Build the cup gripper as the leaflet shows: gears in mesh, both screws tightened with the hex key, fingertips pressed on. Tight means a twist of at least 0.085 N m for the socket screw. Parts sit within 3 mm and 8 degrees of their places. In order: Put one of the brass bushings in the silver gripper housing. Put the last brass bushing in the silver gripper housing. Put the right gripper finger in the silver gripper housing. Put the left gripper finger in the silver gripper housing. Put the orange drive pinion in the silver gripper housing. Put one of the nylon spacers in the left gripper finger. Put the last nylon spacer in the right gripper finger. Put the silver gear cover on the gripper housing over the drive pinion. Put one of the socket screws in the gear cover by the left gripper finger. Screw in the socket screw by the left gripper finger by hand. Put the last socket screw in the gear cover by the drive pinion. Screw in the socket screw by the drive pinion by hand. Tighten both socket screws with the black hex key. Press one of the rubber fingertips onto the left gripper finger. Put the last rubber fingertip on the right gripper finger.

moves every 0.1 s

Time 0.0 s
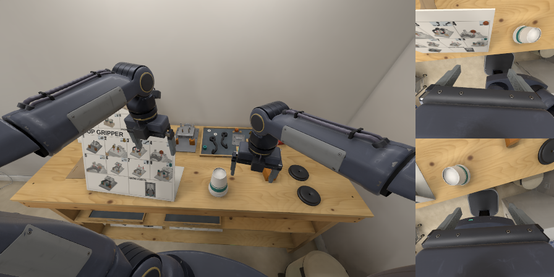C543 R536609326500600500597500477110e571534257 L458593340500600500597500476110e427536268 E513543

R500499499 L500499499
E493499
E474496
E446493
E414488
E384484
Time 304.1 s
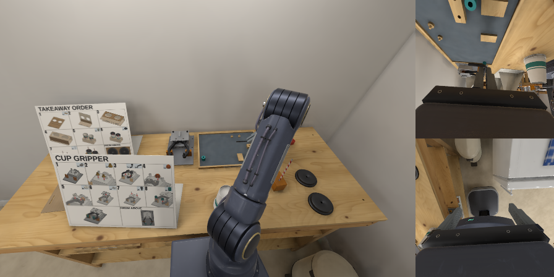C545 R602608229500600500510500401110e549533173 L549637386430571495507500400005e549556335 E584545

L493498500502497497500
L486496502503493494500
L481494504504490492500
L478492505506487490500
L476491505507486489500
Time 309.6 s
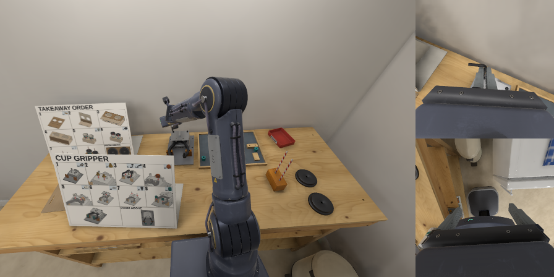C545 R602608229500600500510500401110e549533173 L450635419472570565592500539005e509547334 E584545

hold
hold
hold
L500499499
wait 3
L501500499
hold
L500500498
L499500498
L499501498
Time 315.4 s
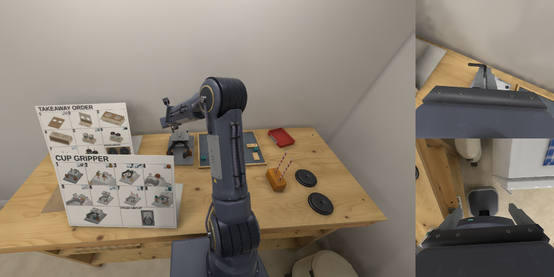C545 R602608229500600500510500401110e549533173 L451635419472571565592500539005e508547334 E584545

L499501499
L499501499500501500500
hold
L499501499
hold
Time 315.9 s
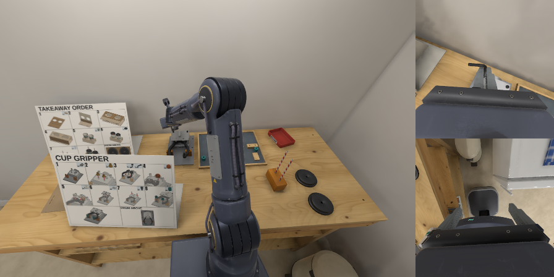C545 R602608229500600500510500401110e549533173 L451636418473571565592500538005e508547334 E584545

L500500499500500500500
L500501499500500499500
hold
L500502499
L500503499
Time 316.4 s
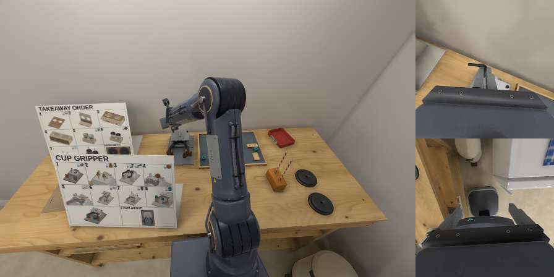C545 R602608229500600500510500401110e549533173 L451636419474571566592499538005e508547334 E584545

hold
hold
L500502499
L500502499500500500500
hold
hold
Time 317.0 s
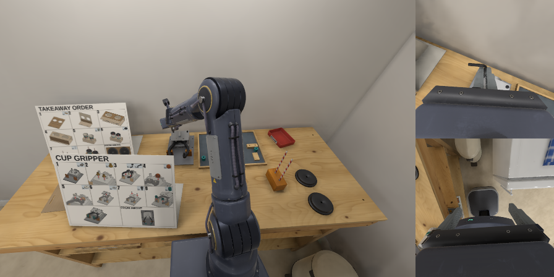C545 R602608229500600500510500401110e549533173 L451636418473570566592499538005e508547334 E584545

hold
L500501499
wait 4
L500502499
L500502498
L499502498
L499501499
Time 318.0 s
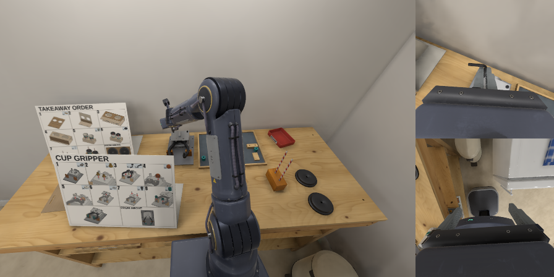C545 R602608229500600500510500401110e549533173 L451636418473570566592499538005e508547334 E584545

L499501500
L499502500
hold
L500501500
L501501501
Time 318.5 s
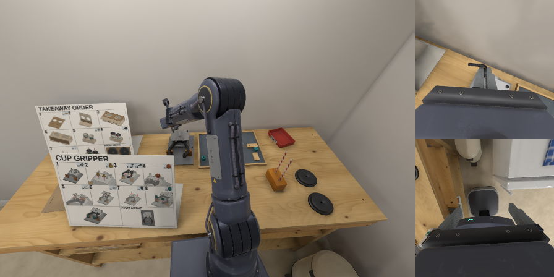C545 R602608229500600500510500401110e549533173 L451636419473570566592499538005e508547334 E584545

L501501500
L501501499
L502501499
L501501498
hold
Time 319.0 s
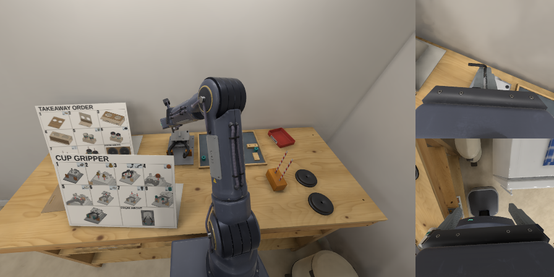C545 R602608229500600500510500401110e549533173 L451636418473570566592499539005e508547334 E584545

L500502497
hold
L499502497
L498502497
L498502498
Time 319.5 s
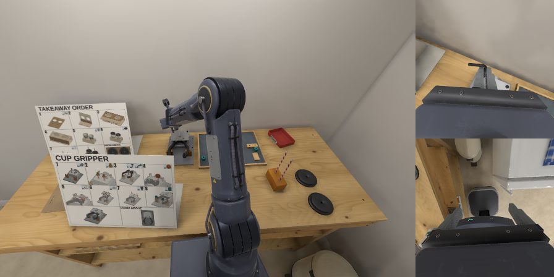C545 R602608229500600500510500401110e549533173 L451636418474570567592499538005e508547334 E584545

hold
L498502499
L498502500
L499502500
hold
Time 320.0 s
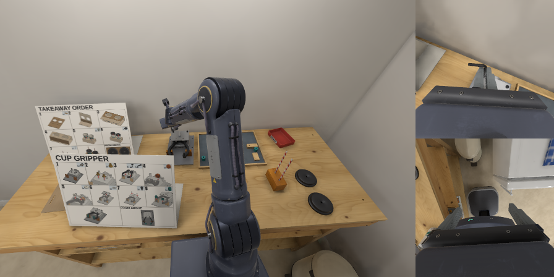C545 R602608229500600500510500401110e549533173 L451636419474570566592499538005e508547334 E584545

L500501501500500500500
hold
L501501500
L502501500
L501501499
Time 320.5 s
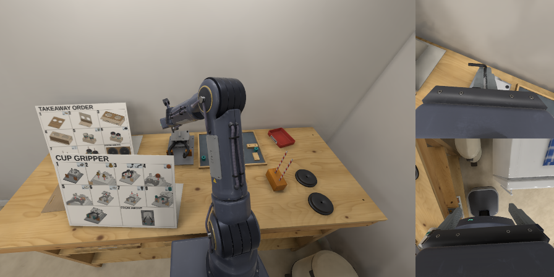C545 R602608229500600500510500401110e549533173 L451636419473570566592499538005e508547334 E584545

hold
L501501498
L500501498
hold
L500502499
hold
L500502498
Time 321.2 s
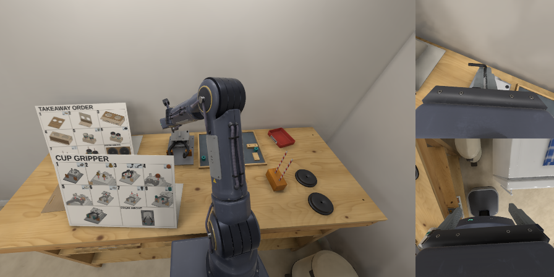C545 R602608229500600500510500401110e549533173 L451636418473570566592499538005e508547334 E584545

L500502499500502499500
hold
L500501499499499500500
L500502499499497500500
hold
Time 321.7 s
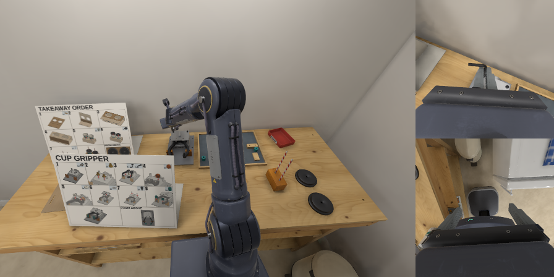C545 R602608229500600500510500401110e549533173 L451636418473570566592499539005e508547334 E584545

L501501500500501500500
L501502499500503500500
hold
L500501499499500499500
L500501499499497499500
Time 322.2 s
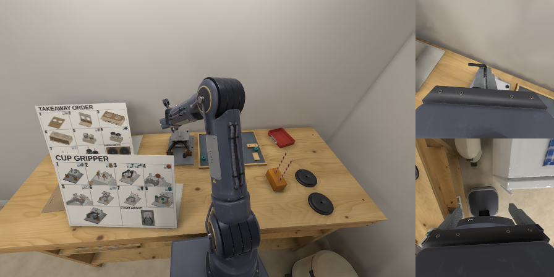C545 R602608229500600500510500401110e549533173 L451636418474570567593499537005e508547334 E584545

L500502499
L501502498500500500500
L501502498500503500500
L500502498499504499500
L499502499499501499500
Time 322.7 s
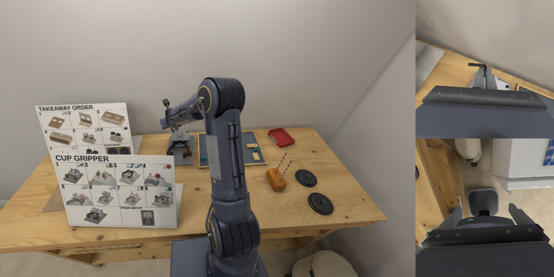C545 R602608229500600500510500401110e549533173 L451636418474570567593499537005e507547334 E584545

L500502498499497500500
L500502498
L499502499
L500502499499502499500
L500502500500504500500
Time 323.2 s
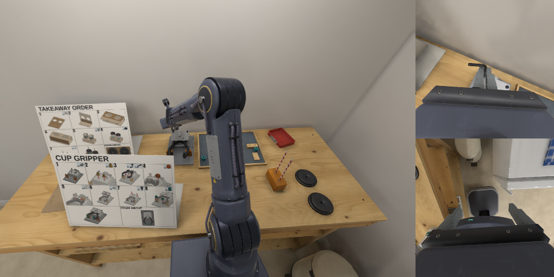C545 R602608229500600500510500401110e549533173 L451636418474570566592499538005e508547334 E584545

L499501500500502500500
L500501500500498500500
L500502500499496500500
L501501500500498500500
L501501500500502499500
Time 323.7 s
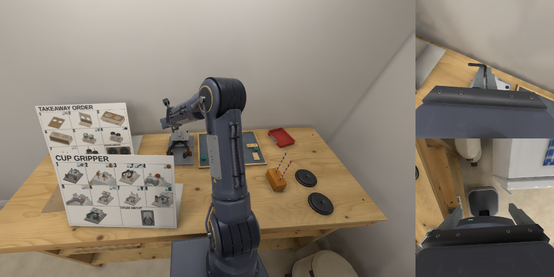C545 R602608229500600500510500401110e549533173 L451636419472570566592499540005e508547334 E584545

L502501500500504499500
L502501499
L501502498500499500500
L501501498500496500500
hold
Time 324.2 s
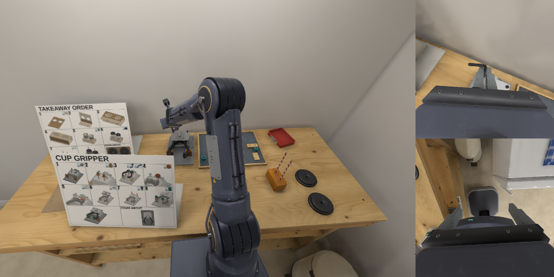C545 R602608229500600500510500401110e549533173 L451636418473570566592499538005e508547334 E584545

L501502497499501499500
L500502497500504499500
L499502498
L499502498499500499500
L498502497499497499500
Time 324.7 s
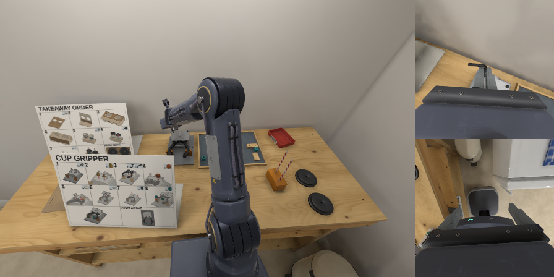C545 R602608229500600500510500401110e549533173 L451636418474570567593498537005e507547334 E584545

L498502498499497500500
L499502500499499500500
L499502500499503500500
hold
L500502500
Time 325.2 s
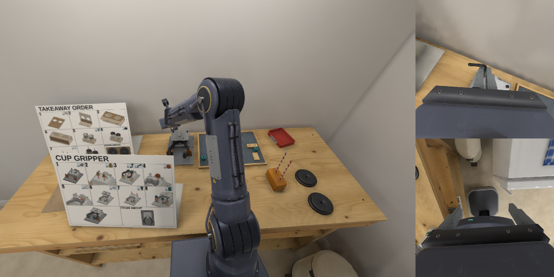C545 R602608229500600500510500401110e549533173 L451636419475570567593498537005e507547334 E584545

L500501501500497501500
L500501500500496500500
L501501500500499500500
L501501500500503500500
L501501500500504500500
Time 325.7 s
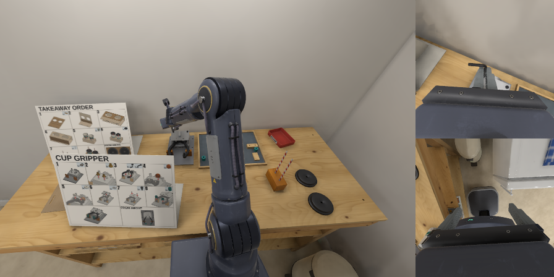C545 R602608229500600500510500401110e549533173 L451636419473570566592499538005e508547334 E584545

hold
L500501499500498500500
L500501499500496500500
hold
L501502500500502499500
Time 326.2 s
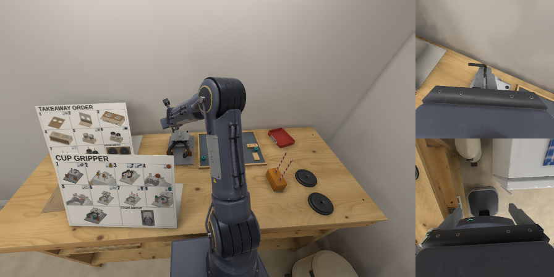C545 R602608229500600500510500401110e549533173 L451636418472570566592499540005e508547334 E584545

L500502499500504499500
L500501499
L500501499499499500500
L500502499499497500500
hold
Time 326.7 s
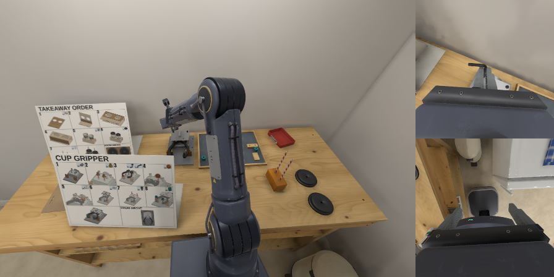C545 R602608229500600500510500401110e549533173 L451636418473570566592499539005e508547334 E584545

L500501499500500499500
L500501499500503499500
L500502499
L501502499500501500500
L501501499499497500500
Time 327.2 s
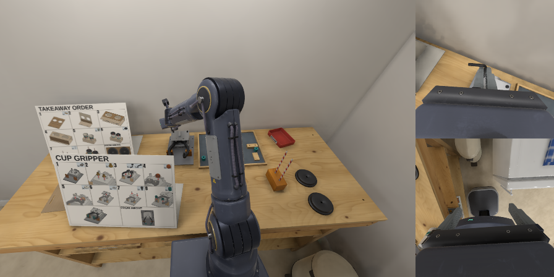C545 R602608229500600500510500401110e549533173 L451636419475570567593498537005e507547334 E584545

hold
L501502500
L501502499500503499500
L501502498500504500500
L501501498500502500500
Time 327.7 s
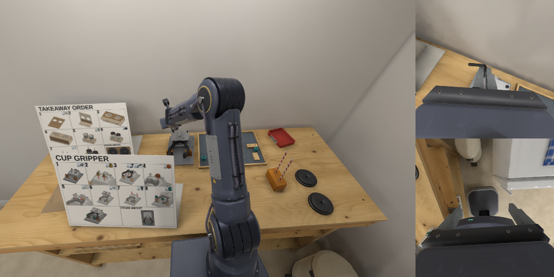C545 R602608229500600500510500401110e549533173 L451636419474570567593499537005e507547334 E584545

L501502498499498500500
L500502498499496499500
L500502497500498499500
L500502497500502499500
L500502498499504499500
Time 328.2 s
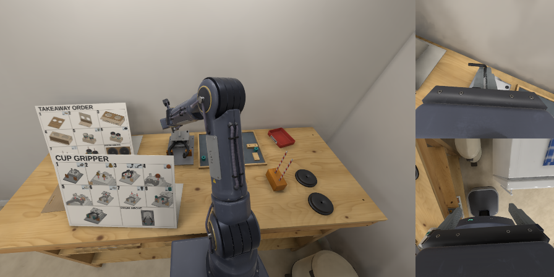C545 R602608229500600500510500401110e549533173 L451636418473569567592499539005e507547333 E584545

L500502498
L499502498499499500500
L499502498499496500500
hold
L499502499499501500500
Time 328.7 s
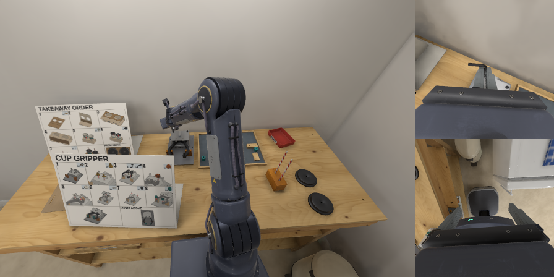C545 R602608229500600500510500401110e549533173 L451636418472570566592499540005e508547334 E584545

L500502499500504500500
L500502500
hold
hold
hold
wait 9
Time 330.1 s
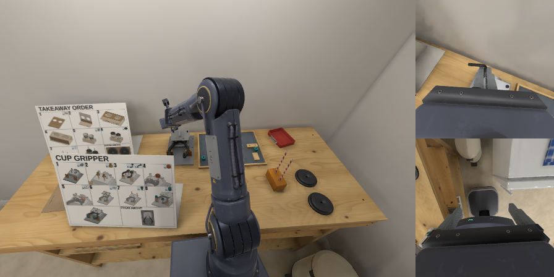C545 R602608229500600500510500401110e549533173 L451636419475570567593499537005e507547334 E584545

L500502500500499500500
L500501500500500500500
L500501500499501500500
L499501500499503499500
L500501500500503500500
